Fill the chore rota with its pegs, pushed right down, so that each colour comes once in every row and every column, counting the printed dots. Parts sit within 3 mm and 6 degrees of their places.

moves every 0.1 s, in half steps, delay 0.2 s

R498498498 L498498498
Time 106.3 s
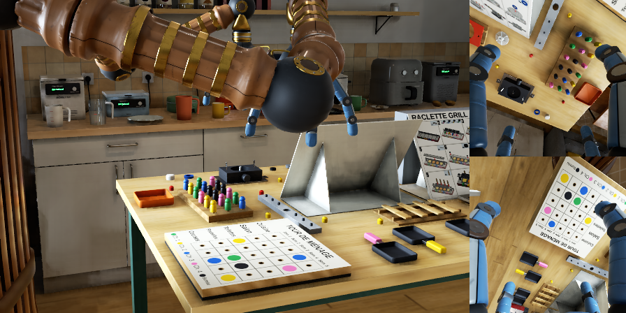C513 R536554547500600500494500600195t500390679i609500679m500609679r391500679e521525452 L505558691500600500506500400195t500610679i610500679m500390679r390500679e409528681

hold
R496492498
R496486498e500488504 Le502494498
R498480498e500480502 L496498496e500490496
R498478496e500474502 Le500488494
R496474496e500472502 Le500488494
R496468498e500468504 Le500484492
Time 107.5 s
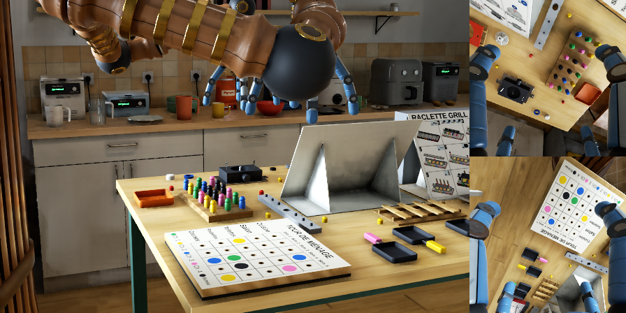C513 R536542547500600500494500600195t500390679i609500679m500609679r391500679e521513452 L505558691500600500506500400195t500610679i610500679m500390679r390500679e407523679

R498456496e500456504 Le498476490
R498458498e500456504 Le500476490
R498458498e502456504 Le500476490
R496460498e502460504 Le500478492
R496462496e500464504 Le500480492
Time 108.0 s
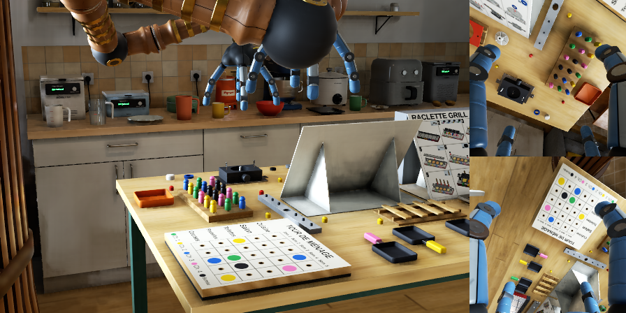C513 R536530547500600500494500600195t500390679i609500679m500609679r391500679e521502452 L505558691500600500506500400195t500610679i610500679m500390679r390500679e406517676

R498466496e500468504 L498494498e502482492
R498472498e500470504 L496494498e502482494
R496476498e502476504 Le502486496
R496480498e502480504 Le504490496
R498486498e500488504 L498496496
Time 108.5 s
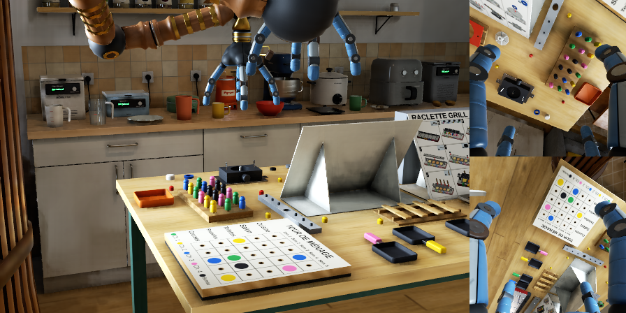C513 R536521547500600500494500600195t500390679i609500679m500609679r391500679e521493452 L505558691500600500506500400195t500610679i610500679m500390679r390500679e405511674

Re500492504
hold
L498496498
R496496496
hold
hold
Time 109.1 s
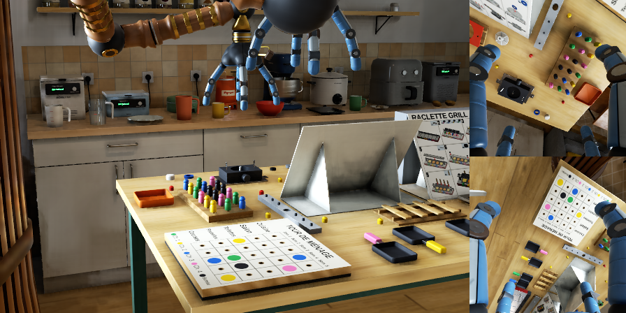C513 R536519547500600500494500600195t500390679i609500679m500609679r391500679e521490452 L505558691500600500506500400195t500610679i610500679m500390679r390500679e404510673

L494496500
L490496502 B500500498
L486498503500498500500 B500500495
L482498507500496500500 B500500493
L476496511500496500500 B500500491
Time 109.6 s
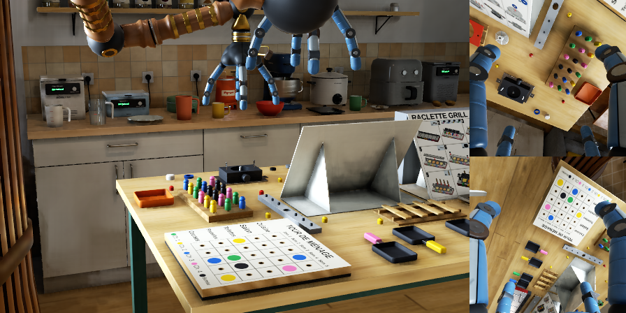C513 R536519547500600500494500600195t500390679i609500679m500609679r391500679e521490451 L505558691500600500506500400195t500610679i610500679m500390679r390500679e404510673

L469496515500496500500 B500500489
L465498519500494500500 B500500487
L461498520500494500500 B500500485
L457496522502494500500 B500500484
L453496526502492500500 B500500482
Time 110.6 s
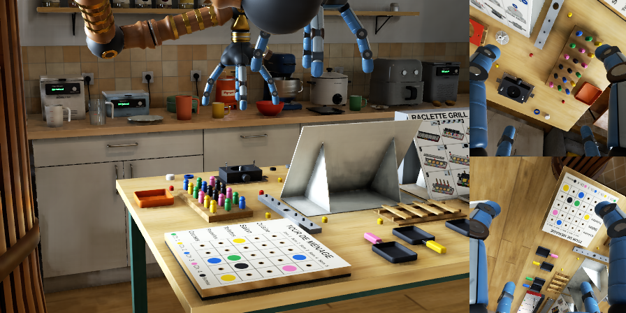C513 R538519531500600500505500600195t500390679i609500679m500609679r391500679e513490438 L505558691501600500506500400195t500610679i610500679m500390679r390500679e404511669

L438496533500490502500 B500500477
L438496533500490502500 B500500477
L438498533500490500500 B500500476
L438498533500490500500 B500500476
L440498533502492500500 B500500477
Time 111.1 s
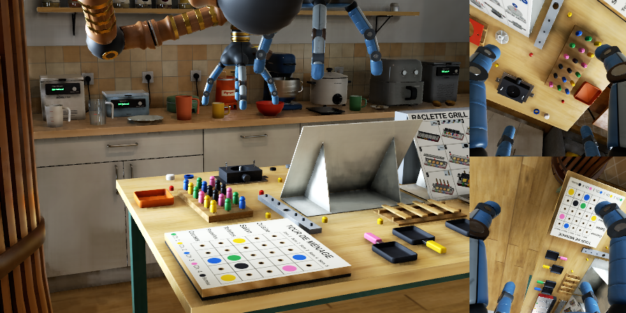C513 R539519518500600500514500599195t500390679i609500679m500609679r391500679e506490428 L504558691500600500506500400195t500610679i610500679m500390679r390500679e405511666

L443498532502492500500 B500500478
L443498530500492500500 B500500479
L447498530500492502500 B500500480
L451498528500492502500 B500500481
L453498524500492500500 B500500482
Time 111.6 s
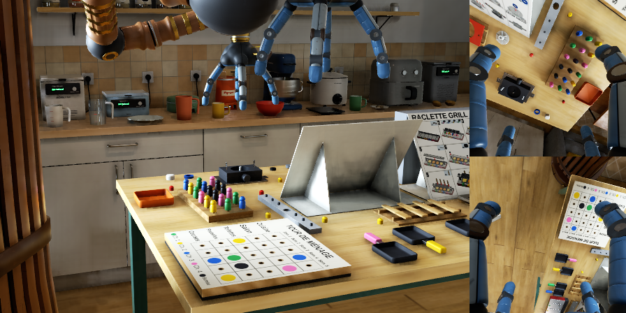C513 R539519505500600500523500597195t500390679i609500679m500609679r391500679e498490418 L504558691501600500506500400195t500610679i610500679m500390679r390500679e406512663

L457496522500492500500 B500500484
L461496520500494500500 B500500485
L467498519500496500500 B500500487
L471498515500496500500 B500500489
L478498511500496500500 B500500492
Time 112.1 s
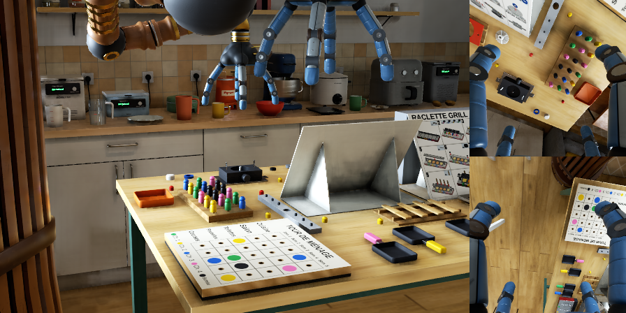C513 R538519496500600500529500596195t500390679i609500679m500609679r391500679e491490411 L504558691501600500506500400195t500610679i610500679m500390679r390500679e407512660

L482498507 B500500494
L488498505 B500500496
L492498502
hold
hold
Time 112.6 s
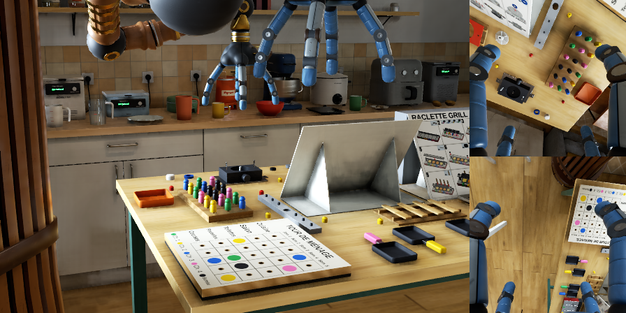C513 R537519491500600500532500595195t500390679i609500679m500609679r391500679e488490408 L505558691501600500506500400195t500610679i610500679m500390679r390500679e408512659

L490498492500516500500t500498500i498500500m500502500r502500500
L485500483500530500500t500493500i493500500m500507500r507500500
L477504475500536500500t500488500i488500500m500512500r512500500
L473508471500536500500t500489500i489500500m500511500r511500500
L473514469500536500500t500492500i489500500m500511500r511500500
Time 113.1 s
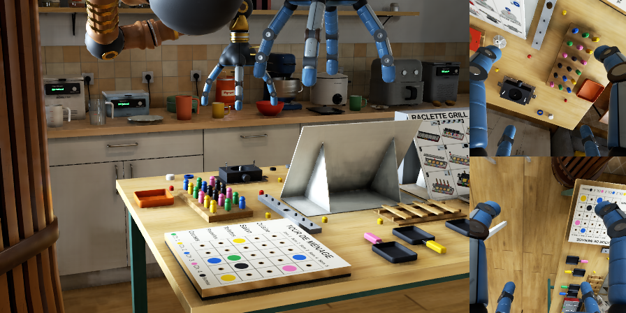C513 R537519491500600500532500595195t500390679i609500679m500609679r391500679e488490408 L503558690500600500494500400193t500606679i606500679m500394679r394500679e406511658

L473518471500536500500t500495500i489500500m500511500r511500500
L475520471500534500500t500495500i489500500m500511500r511500500
L477522473498534500500t500494500i489500500m500511500r511500500
L477526475498536500500t500493500i489500500m500511500r511500500
L479526477500536500500t500492500i489500500m500511500r511500500
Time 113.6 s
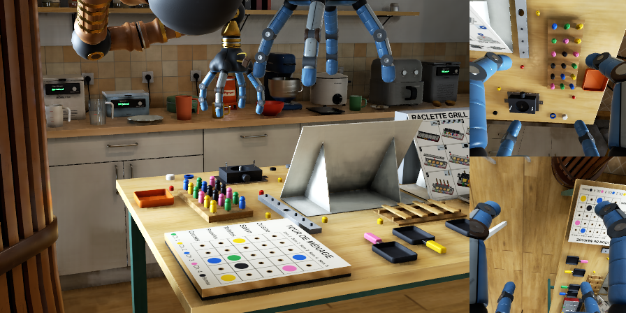C513 R537519491500600500532500595195t500390679i609500679m500609679r391500679e488490408 L497563682500600500461500408160t500592679i588500679m500412679r412500679e397511655

L481528477500534500500t500491500i488500500m500512500r512500500
L481530477500536500500t500491500i488500500m500512500r512500500
L481532479500536500500t500491500i488500500m500512500r512500500
L483532483500534500500t500491500i488500500m500512500r512500500e491516484
L485534483498534500500t500491500i488500500m500512500r512500500e495532474
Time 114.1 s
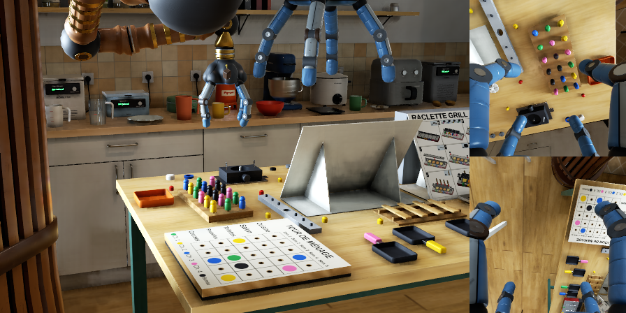C513 R537519491500600500532500595195t500390679i609500679m500609679r391500679e488490408 L492571676500600500432500427129t500579679i570500679m500430679r430500679e390511653

L487536483498536500500t500489500i488500500m500512500r512500500e495522482
L487536485500536500500t500488500i487500500m500513500r513500500e492508492
L489536487502536500500t500488500i487500500m500513500r513500500e495514486
L489536487500536500500t500487500i487500500m500513500r513500500e499526478
L488536489500534500500t500487500i487500500m500513500r513500500e499516486
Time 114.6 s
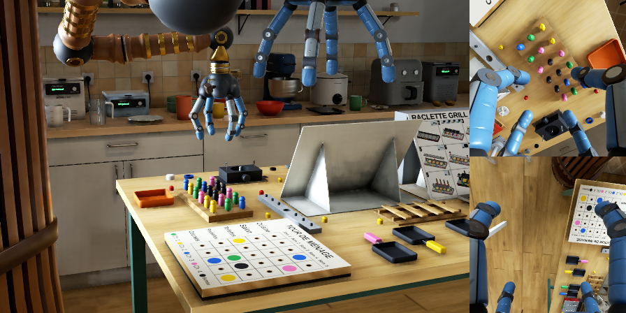C513 R537519491500600500532500595195t500390679i609500679m500609679r391500679e488490409 L489581672500600499411500454094t500562679i551500679m500449679r449500679e387515648

L490538490500534500500t500487500i487500500m500513500r513500500e496504494
L490538492502536500500t500487500i492500500m500508500r508500500e498510490
L492538492500536500500t500487499i493500499m500507499r507500499e501524482
L492538492500534500500t500487499e501516488
L492538494500534500500t500494497i488500495m500512495r512500495e500502498
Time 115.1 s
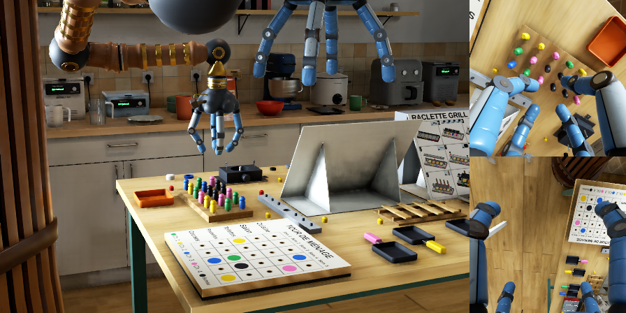C513 R537519491500600500532500595195t500390679i609500679m500609679r391500679e488489409 L487592669500600500401500487055t500541679i533500679m500467679r467500679e385519644

L494538494500536498500t500499500i499500500m500501500r501500500e502508492
L494538494500536498500t500500501i499500500m500501500r501500500e505520484
L494538496502536500500t500490497i489500495m500511495r511500495e506512492
L496538496502536500500t500500501i502500501m500498501r498500501
L496538498502532500500t500499500i499500500m500501500r501500500
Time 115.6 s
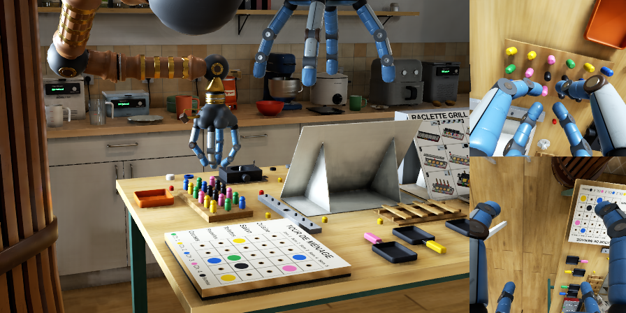C513 R537519491500600500532500595195t500390679i609500679m500609679r391500679e488490409 L485603668500600499402500521038t500531678i526500678m500474678r474500678e385523640

L496536498500520500500t500503503i508500504m500492504r492500504
L496530498t500500501i505500502m500495502r495500502
L498520498
L498512498
hold
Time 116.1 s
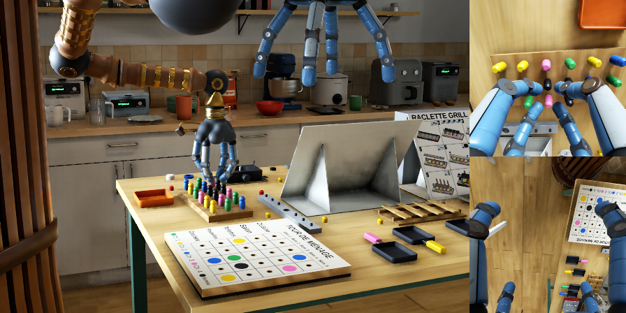C513 R537519491500600500532500595195t500390679i609500679m500609679r391500679e488490409 L485613668499600500410500543035t500528679i527500678m500473678r473500678e386523641

hold
hold
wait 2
L496496498
hold
hold
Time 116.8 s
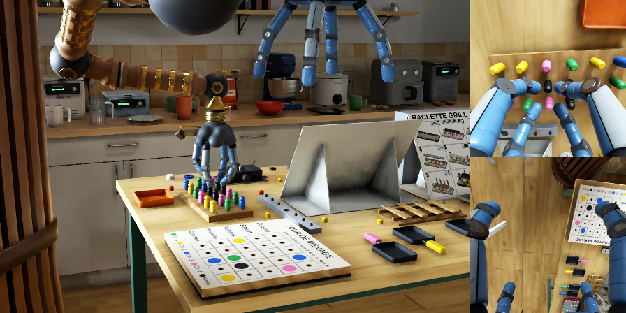C513 R537519491500600500532500595195t500390679i609500679m500609679r391500679e488490409 L485615667500600500409500542037t500528679i528500679m500472679r472500679e386524641

L496498500
hold
L496504500
L498532500
L500560500
L498556500
L498532498
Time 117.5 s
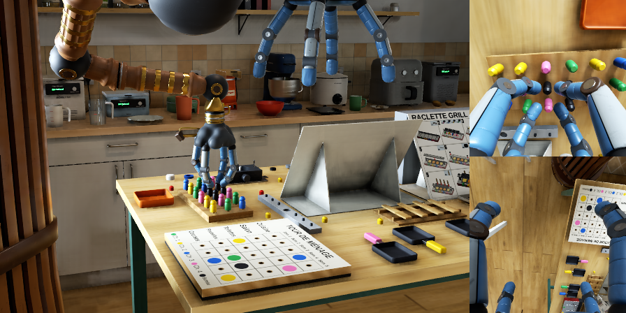C513 R537519491500600500532500595195t500390679i609500679m500609679r391500679e488490409 L485616668500600500409500542037t500528679i528500679m500472679r472500679e387524640

L498512498
hold
hold
hold
Lt500497500i497500500m500503500r503500500
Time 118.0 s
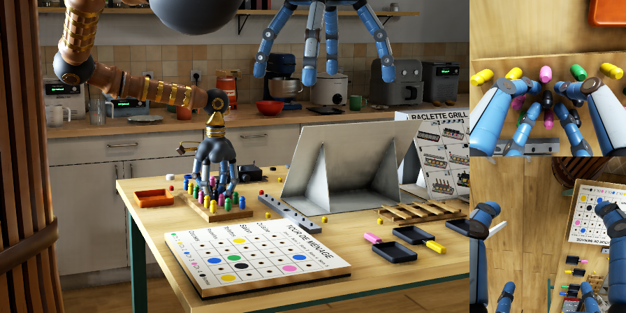C513 R537519491500600500532500595195t500390679i609500679m500609679r391500679e488490409 L485627668499600500409500542037t500528679i528500679m500472679r472500679e389527638

L498498500t500491500i492500500m500508500r508500500
Lt500487500i488500500m500512500r512500500
Lt500496499i496500499m500504499r504500499
Lt500492496i487500494m500513494r513500494
Lt500483490i476500485m500525485r524500485
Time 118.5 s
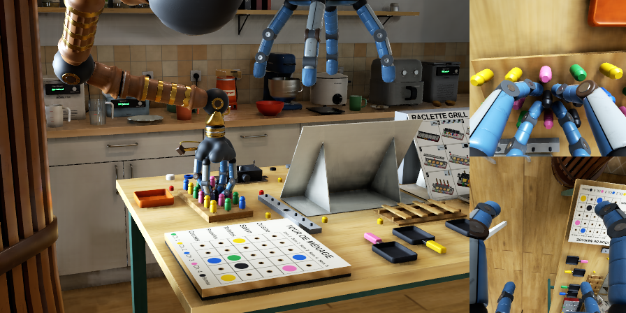C513 R537519491500600500532500595195t500390679i609500679m500609679r391500679e488490409 L485627668499600500409500542022t500520679i522500679m500478679r478500679e389527638

Lt500475485i466500477m500534477r534500477
Lt500474483i464500474m500537474r536500474
L498494498m501537473r536500474
L498478498
L498456498
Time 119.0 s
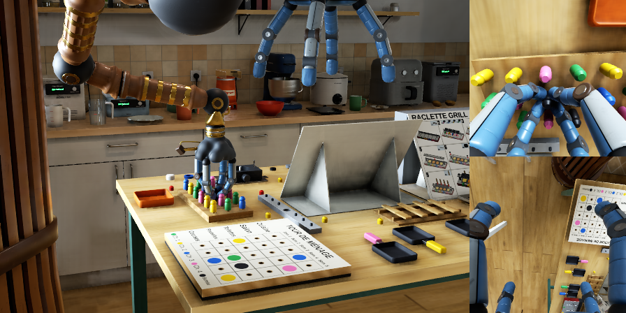C513 R537519491500600500532500595195t500390679i609500679m500609679r391500679e488490409 L485627668500600500409500542012t500515677i516500677m499484677r484500677e389527638

L500430490
L509418474
L526440443
L542470414
L548490400i465501475m501536474r535499474
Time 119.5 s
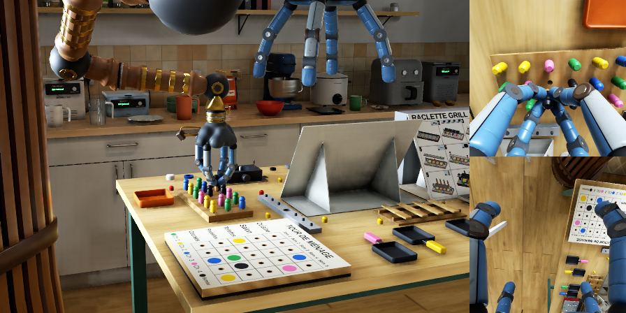C513 R537519491500600500532500595195t500390679i609500679m500609679r391500679e488490409 L486613665500600500409500542012t500515677i516500677m500484677r484500677e386524640

L550498398
L548500402
L548498400
L546498400
L546498400
